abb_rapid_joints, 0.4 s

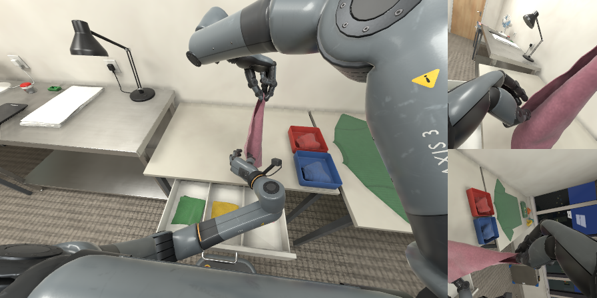R joints 128 13 -124 62 123 -115 100, 563 -72 1229, -49 -33 -81, 43 -90 10, 0, tips 16 41 124, 24 52 125, 6 48 124, -14 43 57. L joints 14 -2 -61 89 -60 -99 161, 512 -33 1000, 90 -13 -43, -15 -99 0, 17, tips 17 -30 123, 25 -63 125, 6 -64 125, -13 -40 67. Torso joints 734. Base. Head 6 50. Camera 127 8 1485, 64 7 -77, 10 -99 0
T_ROB_R: MoveAbsJ [128.2,13.3,-124.4,62.5,123.0,-115.4,99.8], vmax, fine, tool0;
T_ROB_R: g_MoveTo 0.0;
T_ROB_R: Set_thumb [16.2,40.7,123.9];
T_ROB_R: Set_index [23.9,51.5,125.2];
T_ROB_R: Set_middle [5.6,48.0,124.3];
T_ROB_R: Set_ring [-13.5,42.6,56.6];
T_ROB_L: MoveAbsJ [14.2,-1.6,-60.8,88.9,-59.5,-98.7,160.5], vmax, fine, tool0;
T_ROB_L: g_MoveTo 16.9;
T_ROB_L: Set_thumb [16.9,-30.1,123.2];
T_ROB_L: Set_index [25.0,-63.1,124.8];
T_ROB_L: Set_middle [5.6,-63.9,124.6];
T_ROB_L: Set_ring [-13.1,-40.0,66.6];
Set_torso [734.4];
Set_base [0.0,0.0,0.0];
Set_head [6.0,50.1];

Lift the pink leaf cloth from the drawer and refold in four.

T_ROB_R: MoveAbsJ [128.2,13.2,-124.4,62.3,123.0,-115.5,99.7], vmax, fine, tool0;
T_ROB_R: Set_thumb [19.2,61.8,115.5];
T_ROB_R: Set_index [22.9,39.5,120.4];
T_ROB_R: Set_middle [5.6,39.5,119.4];
T_ROB_R: Set_ring [-13.4,42.6,56.5];
T_ROB_L: MoveAbsJ [15.1,-1.1,-61.7,88.7,-58.3,-99.7,161.2], vmax, fine, tool0;
T_ROB_L: g_MoveTo 5.7;
T_ROB_L: Set_thumb [17.0,-34.8,124.2];
T_ROB_L: Set_index [23.8,-55.1,124.9];
T_ROB_L: Set_middle [5.6,-56.6,124.7];
T_ROB_L: Set_ring [-13.1,-41.0,66.7];
Set_base [0.2,0.0,0.0];
